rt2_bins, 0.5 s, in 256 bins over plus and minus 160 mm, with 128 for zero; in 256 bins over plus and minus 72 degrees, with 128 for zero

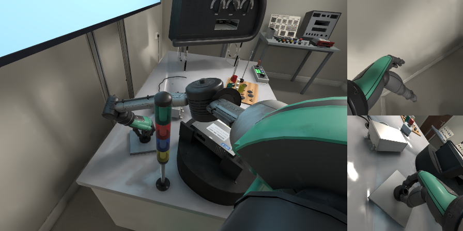R 526 -296 804, 0 0 -100, -31 -95 0, 16, tips 13 33 123, 24 63 125, 6 65 126, -10 42 56, -22 42 51. L 450 280 888, -1 0 -100, -82 -57 1, 96, tips 15 12 123, 21 -106 124, 4 -106 125, -13 -107 122, -28 -104 102. Base. Head -42 38. Camera 100 -58 1348, 53 -53 -66, -67 -74 6

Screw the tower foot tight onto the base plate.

0 128 128 128 128 128 126 192 127 120 130 128 133 129 128 134 130 128 128 129 128 128 128 128 128 128 128 128 128 0 128 128 128 128 128 128 128 128 128 128 128 128 128 128 128 128 128 128 128 128
